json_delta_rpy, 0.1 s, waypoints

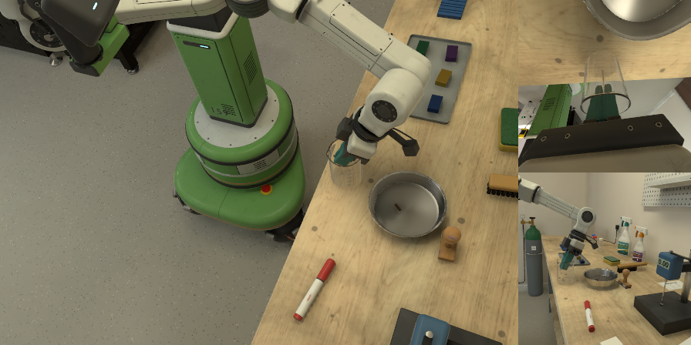R 283 537 970, 7 -42 -91, 99 17 0, 4. Camera 801 751 1844, -41 -35 -84, -40 90 -18

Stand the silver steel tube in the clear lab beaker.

{"arm": {"position": {"x": 0.1, "y": -0.6, "z": 0.0}, "rotation": {"roll": -0.1, "pitch": 0.2, "yaw": 0.0}, "grip": 0.10}}
